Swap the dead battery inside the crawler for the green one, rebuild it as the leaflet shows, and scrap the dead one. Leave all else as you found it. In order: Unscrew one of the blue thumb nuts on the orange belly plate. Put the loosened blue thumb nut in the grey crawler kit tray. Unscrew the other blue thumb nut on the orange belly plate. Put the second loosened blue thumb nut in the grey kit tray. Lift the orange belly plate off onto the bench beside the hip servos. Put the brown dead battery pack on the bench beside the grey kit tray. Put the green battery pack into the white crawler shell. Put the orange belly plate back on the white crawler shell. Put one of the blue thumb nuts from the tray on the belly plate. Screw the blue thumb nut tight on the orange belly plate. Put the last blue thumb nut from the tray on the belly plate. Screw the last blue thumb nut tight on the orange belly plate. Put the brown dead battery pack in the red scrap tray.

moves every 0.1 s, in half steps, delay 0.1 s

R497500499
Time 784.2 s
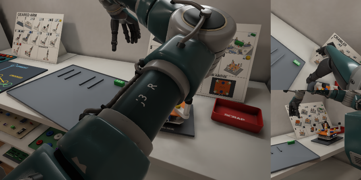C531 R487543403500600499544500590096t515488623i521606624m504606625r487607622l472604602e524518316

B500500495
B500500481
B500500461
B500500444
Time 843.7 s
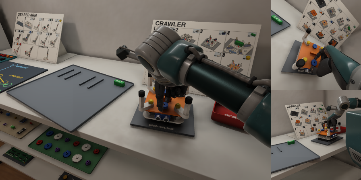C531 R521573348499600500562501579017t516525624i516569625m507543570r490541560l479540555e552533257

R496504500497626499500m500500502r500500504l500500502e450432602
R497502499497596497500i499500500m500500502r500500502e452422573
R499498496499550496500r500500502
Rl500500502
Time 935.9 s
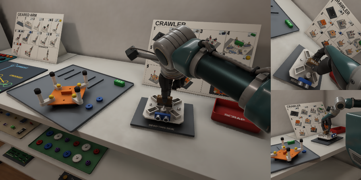C531 R523573360500600500526500597016t515531624i523562625m507562625r490540561l479540555e551532260

R424474547m499495498r500501497l500501498e473472567
R407490558t501510498i499495499l500501498e463480586
R398504564e455488593
R398514564r499501499l500501499e449494593
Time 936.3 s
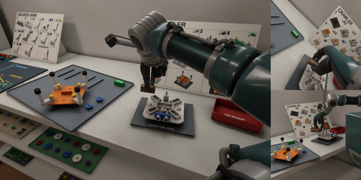C531 R508569370500600500526500597016t515531624i524562625m506562625r490541558l479541552e546527273

R400522563e444502591
R400528563e439508589
R400534561r500501499e434512584
R406538557t502511497l500500499e435518575
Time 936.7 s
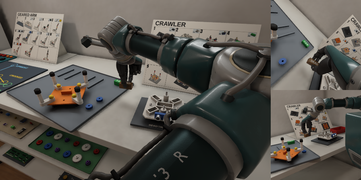C531 R488574383500600499526501597016t515531625i524562626m506562625r490542557l478542551e535526292

R416540553t502512497i499494498m500494498r500501499e436520566
R435540541t502514496i499493498r500501499
R455538527m500494497
R477534513
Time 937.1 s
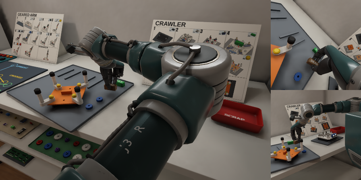C531 R472582393500600499526501597015t515531625i524561625m506562625r490543556l478542551e522530306

R491530504t501510497i499495498m500496498e495526509
R497520499e501528504
Re503518501
R499502498
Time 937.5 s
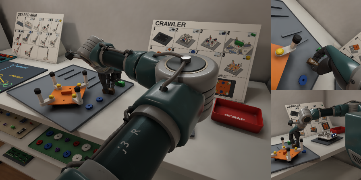C531 R470587394500600500526500597016t515531624i524562625m506562625r490543556l478542551e520535308

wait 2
Rt500505499i500497500m500498500
Rt500499500i500499500m500499500
Ri500501500m500501500
Rt500499500i500502500m500502500
Rt500498500i500503500m500503500
Rt500497500i500503500m500503500
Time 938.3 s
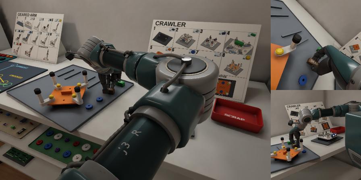C531 R471588394500600500526500597019t515529625i524563625m507563625r490543556l478542551e520535308

Rt500496500i500504500m500505500r500499504l500499503
Ri500504500
Rr500498507l501498506
Rl501499503
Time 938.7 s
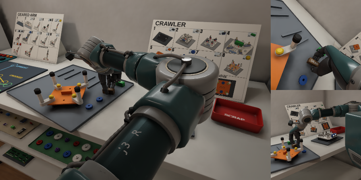C531 R471588394500600500526500597027t515525625i524567625m507568625r490542559l478541553e520536308

R498490501500504500500r500500504
R499474503500512500500r500500502l500500502
R507462517500522500500r500500502l500500503
R521464541500526500500l500500502
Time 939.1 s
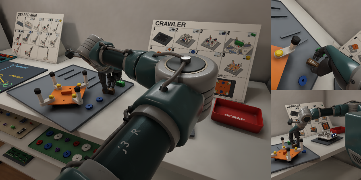C531 R471586395500600500529500596029t515525625i524569625m507569625r490541564l478540556e519534309

R531474561500530500500r500500502l500500502
R536484570500530500500l501500501
R531490561502528499500e445498530
R523496542501524497500e453496523
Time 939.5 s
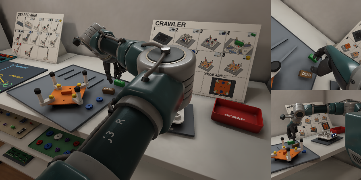C531 R477580406499600499548501588029t515525625i524569625m507569625r490541566l478539559e511533314

R513498523501518497500
R506498509
hold
hold
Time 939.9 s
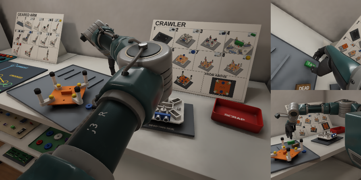C531 R480580412500600499559501581029t515525625i524569625m507569625r490541566l479539559e504532317

hold
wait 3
R500500496
hold
R499500498
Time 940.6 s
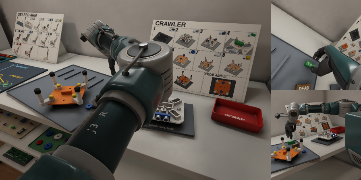C531 R480580412500600499559500581029t515525625i524569625m507569625r490541566l479539559e504532317

hold
R497502499
R500512494500496500500
R499524492500492500500
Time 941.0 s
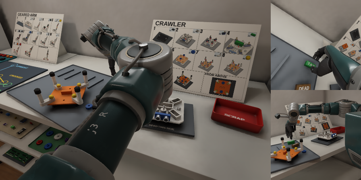C531 R480580412500600499558500581029t515525625i524569625m507569625r490541566l479539559e504532317

R500530494
R500530496502496499500
R499524496
R499516498
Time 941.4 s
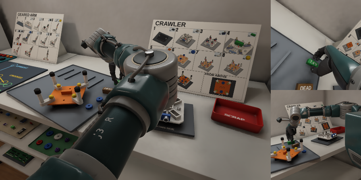C531 R480586411501600500555500584029t515525625i524569625m507569625r490541566l479539559e507535316

R499508498
R499504498
hold
hold
Rt500503500i500497500m500497500
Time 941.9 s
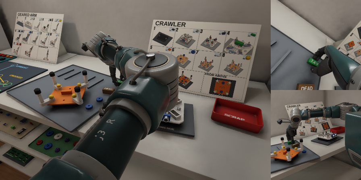C531 R480588411501600500555500584029t515525625i524569625m507569625r490541566l479539559e507537316

Rt500506500i500494500m500495500
hold
Rt500505500i500494500m500495500
Rt500505500i500494500m500495500
Rt500500499i499499500m500498500
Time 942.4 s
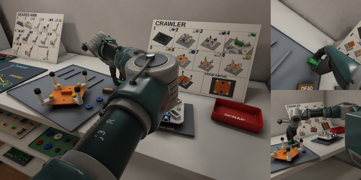C531 R480588411501600500555500584018t515530625i524563626m507563625r490541566l479539559e507537316

Rt500506498i499497499m500498499r500500499
Rt501512497i499495498m499496498r500500497l500500498
Rt502516495i499493497m499494497
Rr500500497l501500497
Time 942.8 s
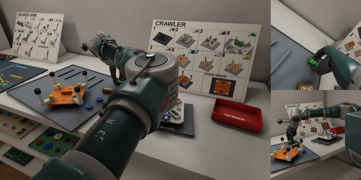C531 R480588411501600500555500584016t515531624i524562626m506562625r490541564l479539558e507537316

Rt501515495i499492497m500493497r500500497
Rt501514496r500500497l501500498
Rr500500497l500500498
Ri498492498r500497499l500500498
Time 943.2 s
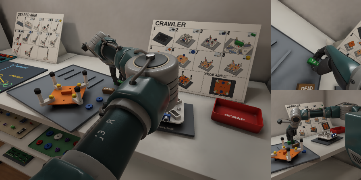C531 R480588411501600500555500584015t515532624i524562625m506562625r490541562l479539556e507537316

Rr500497499
hold
Rr500498500
hold
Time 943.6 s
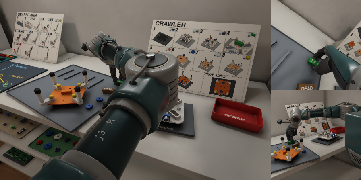C531 R480588411501600500555500584015t515532624i524562625m506562625r491537560l479539554e507537316

Rr500499501
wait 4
R502482495500496500500
R509466486500494500500
R525452466500492500500
R544448448500492500500e566468454
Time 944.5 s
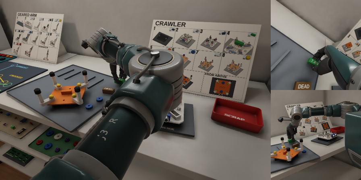C531 R482584409500600500553500585015t515532624i524562626m506562625r491536561l479539554e509535315

R557450432500490500500e580468440
R564454423498490501500e581472433
R566460418498488501500
R567464420500488500500
